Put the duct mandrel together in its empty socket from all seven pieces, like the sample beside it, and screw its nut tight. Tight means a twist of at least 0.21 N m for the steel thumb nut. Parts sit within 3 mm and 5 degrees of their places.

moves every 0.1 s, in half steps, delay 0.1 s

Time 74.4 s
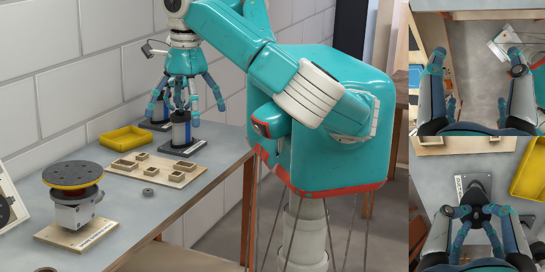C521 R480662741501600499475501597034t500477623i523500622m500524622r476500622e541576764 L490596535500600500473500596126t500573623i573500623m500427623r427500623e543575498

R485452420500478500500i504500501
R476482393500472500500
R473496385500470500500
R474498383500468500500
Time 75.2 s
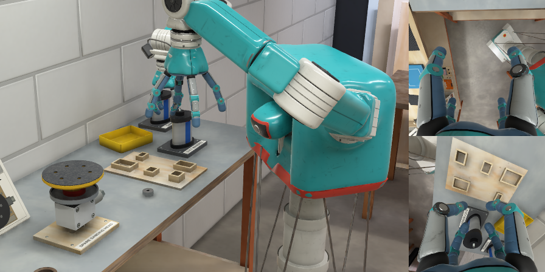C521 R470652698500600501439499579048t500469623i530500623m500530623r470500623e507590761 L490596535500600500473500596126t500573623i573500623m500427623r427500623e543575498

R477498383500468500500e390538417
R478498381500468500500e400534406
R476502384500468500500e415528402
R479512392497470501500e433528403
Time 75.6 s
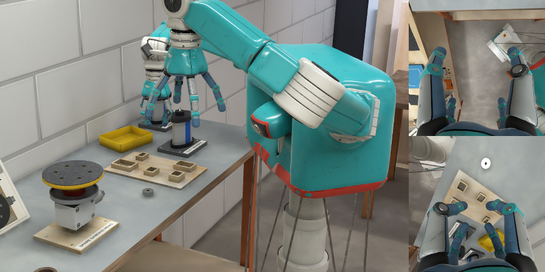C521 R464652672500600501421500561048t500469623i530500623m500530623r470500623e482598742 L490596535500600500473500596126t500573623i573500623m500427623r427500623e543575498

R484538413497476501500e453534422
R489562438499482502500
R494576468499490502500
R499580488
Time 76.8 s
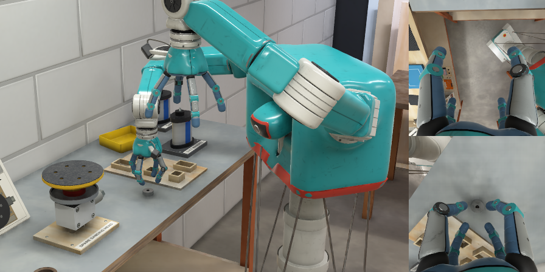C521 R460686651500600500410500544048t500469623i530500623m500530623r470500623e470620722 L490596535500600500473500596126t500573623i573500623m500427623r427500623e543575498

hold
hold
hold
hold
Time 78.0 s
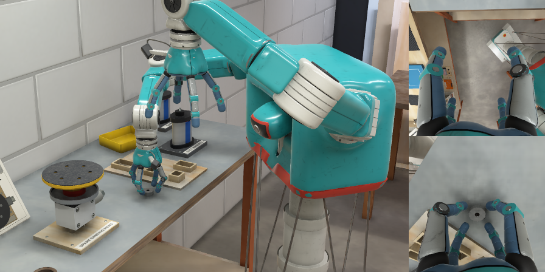C521 R460695651500600500410500544048t500469623i530500623m500530623r470500623e470625721 L490596535500600500473500596126t500573623i573500623m500427623r427500623e543575498

R502500501
hold
hold
hold
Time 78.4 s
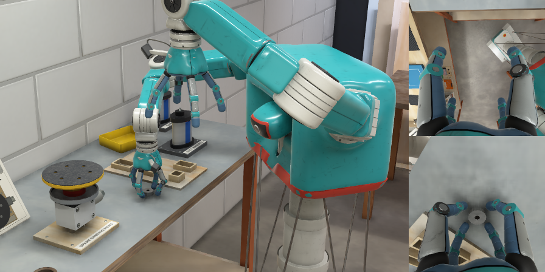C521 R460697651500600500410500544048t500469623i530500623m500530623r470500623e471625721 L490596535500600500473500596126t500573623i573500623m500427623r427500623e543575498

R501498498t500504500i495500500m500496500r506500500
hold
Rt500504500i495500500m500496500
Rt500504500i495500500m500496500r506500499
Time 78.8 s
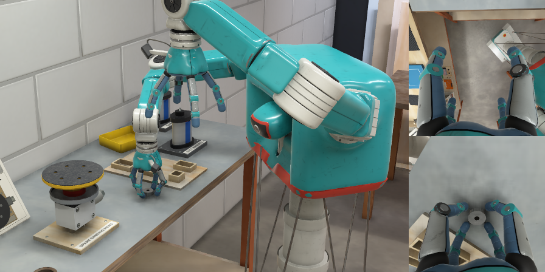C521 R460697651500600500410500544043t500472623i527500623m500528623r473500623e471626720 L490596535500600500473500596126t500573623i573500623m500427623r427500623e543575498

Rt500504500i495500500m500496500r506500500
Rt500504500i495500500m500496500
Rt500504500i495500500m500496500r505500500
Rt500504501i495500500m500496501r501500500
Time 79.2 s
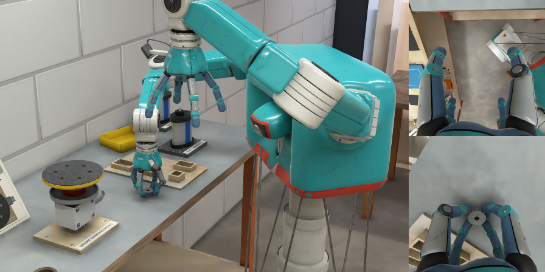C521 R460697651500600500410500544034t500476623i522500623m500524623r479500623e471626720 L490596535500600500473500596126t500573623i573500623m500427623r427500623e543575498

Rt500504500i500500499m500496500
Ri500500499m500495500
Rt500506497i490500496m500491496r511500496
Rt500516491i474500487m500477487r526500486
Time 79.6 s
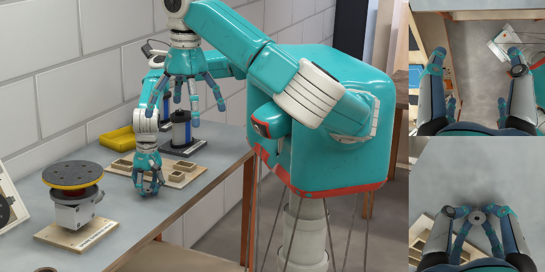C521 R460697651500600500410500544028t500479624i522500623m500521624r479500624e471626720 L490596535500600500473500596126t500573623i573500623m500427623r427500623e543575498

Rt500521488i469500482m500471482r531500481
hold
Ri471500483
Rt500519490m500473483
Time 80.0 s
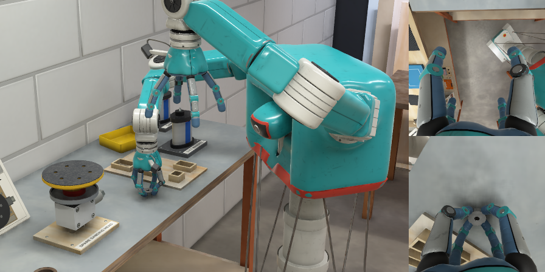C521 R460697651500600500410500544025t500481622i519500623m500519623r481500623e471626720 L490596535500600500473500596126t500573623i573500623m500427623r427500623e543575498

hold
hold
R503476499
R503450499
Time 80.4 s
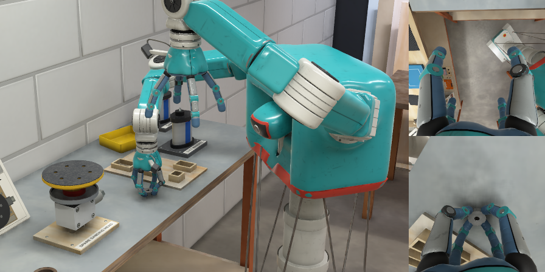C521 R460697651500600500410500544025t500481622i519500623m500519623r481500623e471626720 L490596535500600500473500596126t500573623i573500623m500427623r427500623e543575498

R502420505
R503400517500498500500
R511402548500490500500t500520488i470500481m500471482r531500480
R521418583500484500500t500523486i467500478m500468478r534500476
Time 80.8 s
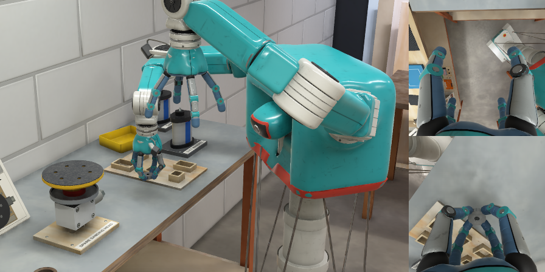C521 R460681652500600500410500543025t500481622i519500623m500519622r481500623e470617724 L490596535500600500473500596126t500573623i573500623m500427623r427500623e543575498

R524432602500482500500t500525484i464500474m500465474r536500472
R525440609500480500500t500526483i463500472m500464473r538500471
R528446611501480498500r537500471e585436593
R529446614501480498500
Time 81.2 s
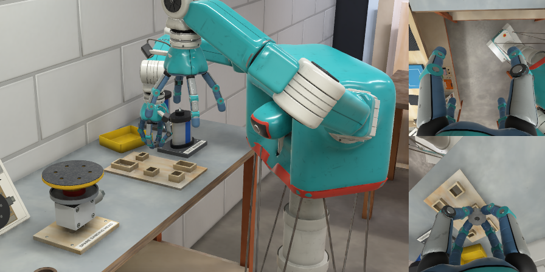C521 R465666673499600500405499531024t500481622i519500623m500519622r481500623e482605744 L490596535500600500473500596126t500573623i573500623m500427623r427500623e543575498

R528446616500480500500
R526450617500480500500
R526460617503480499500
R526470621503478499500
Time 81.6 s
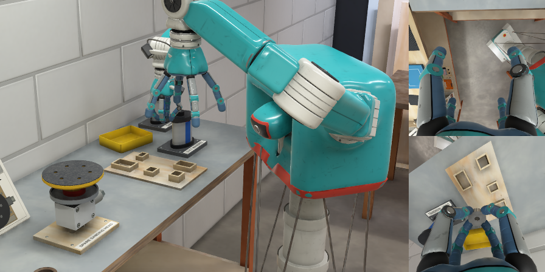C521 R471655698499600499401500516024t500482622i519500623m500519622r481500623e507590761 L490596535500600500473500596126t500573623i573500623m500427623r427500623e543576498

R527482622500478500500t500523486i465500476m500466476r535500475
R529494623500478500500t500519489i470500481m500471481r530500480
R526504619500478500500t500522487i467500478m500468478r533500477e591468497
R521512608500480500500t500520489i470500481m500471481r530500480
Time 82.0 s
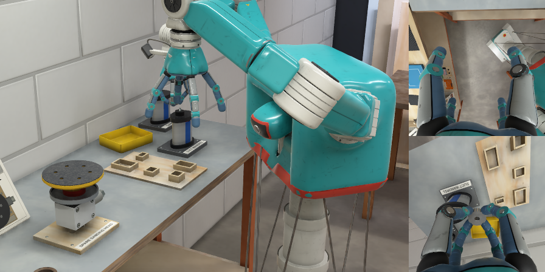C521 R477652725500600500400500499025t500481622i519500623m500519622r481500623e535578765 L490596535500600500473500596126t500573623i573500623m500427623r427500623e543576498

R515526571502486501500t500522487i467500478m500468478r533500477
R510536532503494499500t500521488i468500479m500469479r532500478
R503522508t500522487i467500478m500468478r533500477
Rt500521488i468500479m500469479r532500478
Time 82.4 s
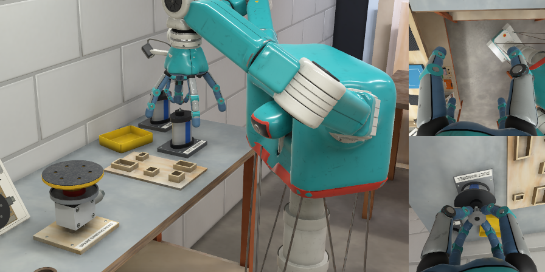C521 R480658741499600500401499489025t500481622i519500623m500519622r481500623e543575764 L490596535500600500473500596126t500573623i573500623m500427623r427500623e543575498

Rt500518490i472500483m500473483r529500482
R503496499
hold
hold
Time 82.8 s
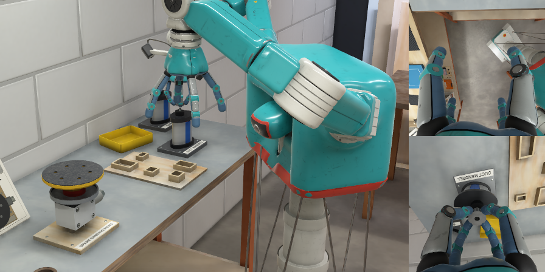C521 R480659741500600500401500489025t500481622i519500623m500519622r481500623e543575764 L490596535500600500473500596126t500573623i573500623m500427623r427500623e543575498

R502502501
R502506501
R502508501
R502506501499498502500
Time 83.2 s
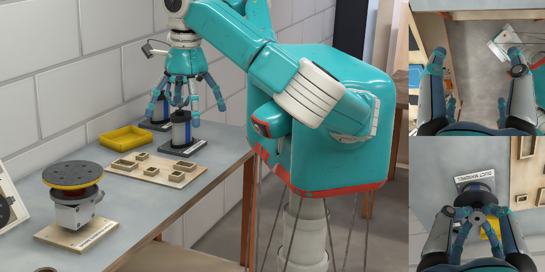C521 R481660741500600500401500489025t500481622i519500623m500519622r481500623e542576764 L490596535500600500473500596126t500573623i573500623m500427623r427500623e543575498

R502506501
R502504501
R502502501
Rt500519489i470500481m500471481r530500480
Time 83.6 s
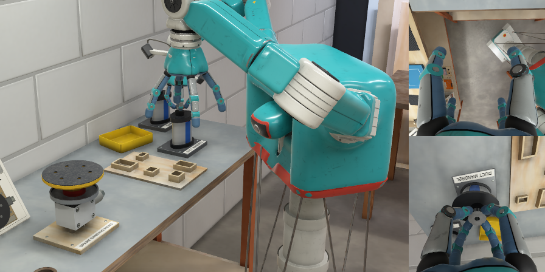C521 R481662741499600500401499488025t500481622i519500623m500519622r481500623e542576764 L490596535500600500473500596126t500573623i573500623m500427623r427500623e543575498

Rt500522487i467500478m500468477r533500476
Rt500524485i464500474m500465474r536500473
Rt500525484i463500472m500464472r537500471
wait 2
R502498501500546500500
R502498501498592499500
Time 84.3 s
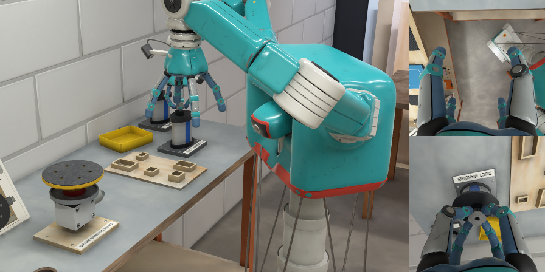C521 R481662741499600500401499488024t500482622i519500623m500519622r482500623e542576764 L490596535500600500473500596126t500573623i573500623m500427623r427500623e543575498

R502498501498606499500
R502498501500606500500e500500500
R501498503500606500500
R501498503498606499500
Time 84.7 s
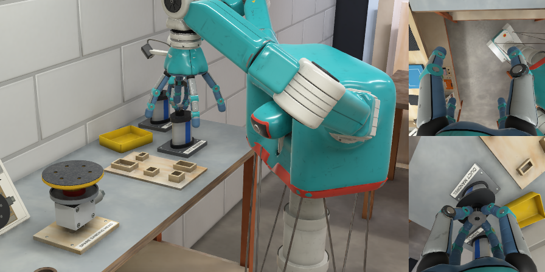C521 R480662741499600500419500559024t500482622i519500623m500519622r482500623e541575764 L490596535500600500473500596126t500573623i573500623m500427623r427500623e543575498

R501498503498608499500
R501498503500608500500
R501498503500608500500
R501498503500608500500e500500500
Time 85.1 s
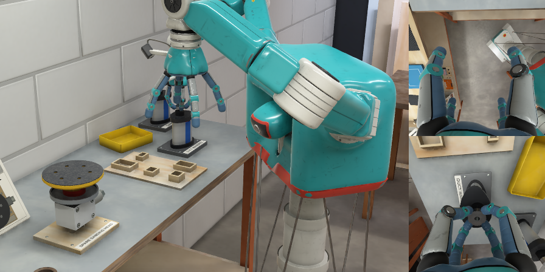C521 R480662741500600499488501599024t500481622i519500623m500519622r482500623e541574763 L490596535500600500473500596126t500573623i573500623m500427623r427500623e543575498

R501498503501606498500
R503498504500606500500
R503498504500606500500
R503498504498608499500
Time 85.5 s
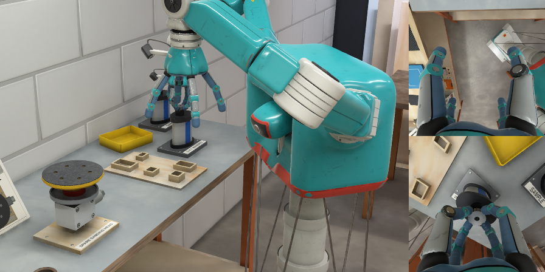C521 R480662742500600500564501577024t500481622i519500623m500519622r481500623e540573763 L490596535500600500473500596126t500573623i573500623m500427623r427500623e543575498

R503498504498608499500
R503498504501606498500e498500499
R503498504501606498500
R503498504500606500500
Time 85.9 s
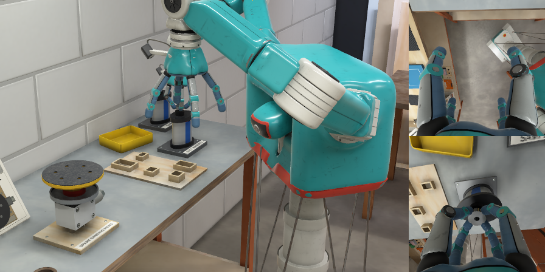C521 R480662742500600499600500506024t500481622i519500622m500519622r481500623e540572762 L490596535500600500473500596126t500573623i573500623m500427623r427500623e543575498

R503498504500608500500
R504498502500608500500
R504500502500608500500e498498499
R504500502498608499500
